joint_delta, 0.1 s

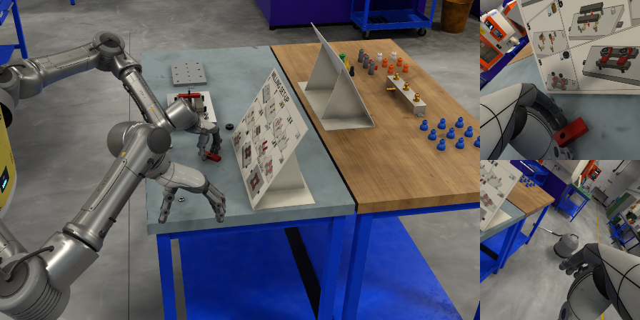R joints 56 74 -25 111 -109 91 -138, 580 -301 261, 0 0 -100, 100 0 0, 104, tips 9 -10 133, 25 112 135, 7 113 135, -11 113 131. L joints 74 61 -95 107 45 -80 121, 689 328 17, 2 2 -100, -69 -73 -3, 35, tips 14 -25 134, 25 -76 136, 7 -76 135, -11 -43 71. Torso joints 702. Base. Camera 530 -1290 1035, 13 83 -54, 99 -16 0

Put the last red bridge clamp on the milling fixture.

R500500500499500500500500 L499500500499500501500498t500498500i500502500m500501500r500500500 B500500500
